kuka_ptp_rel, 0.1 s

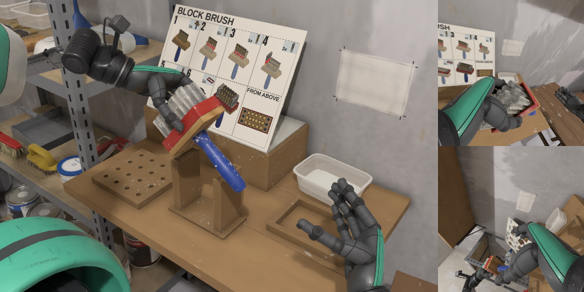R joints 1 33 19 103 142 -55 18, 472 -288 261, 1 89 46, 100 -1 1, 96, tips 15 -12 123, 21 106 124, 4 106 125, -13 107 122, -27 103 103. L joints 87 51 -63 122 70 -58 91, 486 -6 313, -2 -75 -66, -100 1 3, 55, tips 16 -12 124, 20 -82 125, 4 -82 125, -13 -82 122, -27 -78 109. Torso joints 230. Base. Camera -31 -494 692, 66 54 -53, 63 -78 -1

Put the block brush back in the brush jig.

L: PTP_REL {A1 1.56, A2 -0.82, A3 -0.78, A4 -0.46, A5 0.06, A6 -3.47, A7 -1.45}
L: GRIP(39.5)
